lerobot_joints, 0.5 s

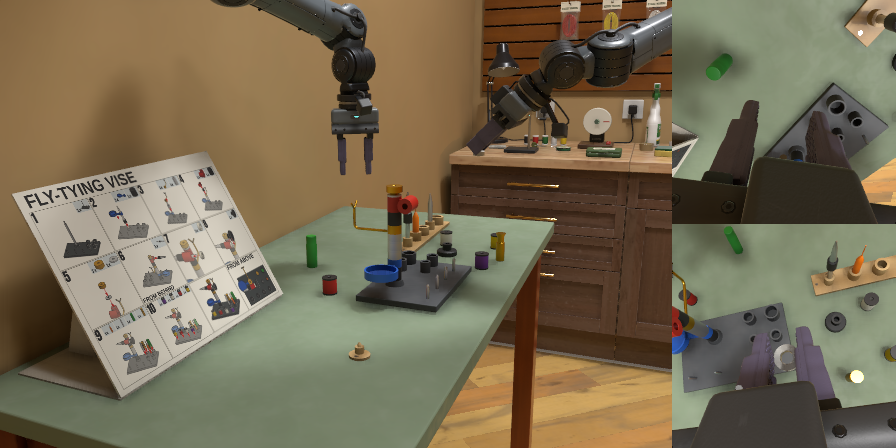R joints 28 58 -104 135 31 -45 32, 270 -84 257, 53 47 -71, 66 -75 0, 21. L joints 67 25 -97 90 -74 -21 134, 430 107 204, 0 0 -100, -33 -94 0, 42. Torso joints 706. Base. Camera -831 604 424, 91 -33 -24, -34 -94 -3
{"right_j1.pos": 28.0, "right_j2.pos": 57.8, "right_j3.pos": -103.9, "right_j4.pos": 135.0, "right_j5.pos": 31.4, "right_j6.pos": -44.8, "right_j7.pos": 31.7, "right_grip.pos": 22, "left_j1.pos": 67.1, "left_j2.pos": 25.1, "left_j3.pos": -96.5, "left_j4.pos": 90.4, "left_j5.pos": -73.5, "left_j6.pos": -20.5, "left_j7.pos": 134.3, "left_grip.pos": 44, "t1.pos": 706.4, "forward.pos": 0.0, "left.pos": 0.0, "turn_left.pos": 0.0}

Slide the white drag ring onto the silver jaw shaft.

{"right_j1.pos": 28.0, "right_j2.pos": 57.8, "right_j3.pos": -103.9, "right_j4.pos": 135.0, "right_j5.pos": 31.4, "right_j6.pos": -44.8, "right_j7.pos": 31.7, "right_grip.pos": 16, "left_j1.pos": 67.1, "left_j2.pos": 25.1, "left_j3.pos": -96.5, "left_j4.pos": 90.4, "left_j5.pos": -73.5, "left_j6.pos": -20.5, "left_j7.pos": 134.2, "left_grip.pos": 44, "t1.pos": 706.4, "forward.pos": 0.9, "left.pos": -0.6, "turn_left.pos": -0.7}
